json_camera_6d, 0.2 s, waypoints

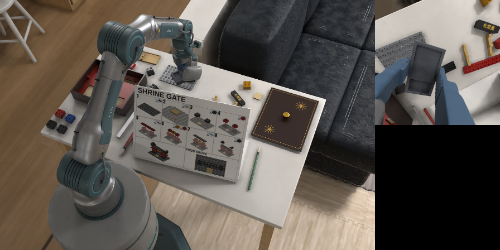R 5 -194 1678, 13 63 77, 44 66 -61, 58. Base. Camera 1376, -7 -56 -82
{"arm": {"position": [0.005, -0.194, 1.678], "rotation": [0.890, -0.418, 0.185, 0.437, 0.659, -0.612], "gripper": 0.058}, "base": [0.000, 0.000, 0.000]}

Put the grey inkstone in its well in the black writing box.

{"arm": {"position": [-0.098, -0.192, 1.676], "rotation": [0.966, -0.246, 0.075, 0.236, 0.733, -0.638], "gripper": 0.048}, "base": [0.001, 0.000, 0.000]}
